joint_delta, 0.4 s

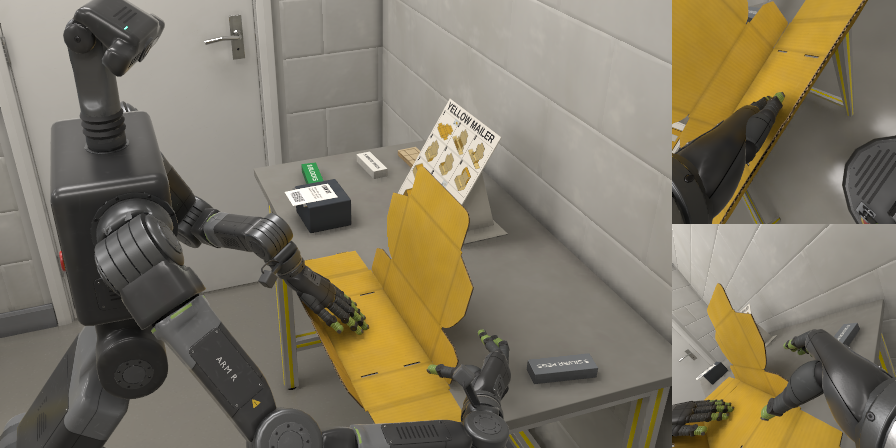R joints 30 36 -21 57 131 -67 -28, 519 -234 901, -16 95 -26, 95 22 22, 96, tips 15 -12 123, 20 102 125, 4 106 125, -12 107 122, -28 104 102. L joints 22 24 -57 122 14 -88 40, 321 35 805, -13 6 -99, -90 41 14, 30, tips 56 -104 74, 27 -143 97, 4 -154 102, -18 -145 98, -40 -123 85. Torso joints 327. Base. Camera 20 -1186 1802, 24 82 -51, 95 -30 -3

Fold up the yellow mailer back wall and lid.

R501499500498500500500500t500500500i500503499m500500501r500500500l500500500 L551452521432612392474485t499500501m502522518r500500500l500500500 B500500500
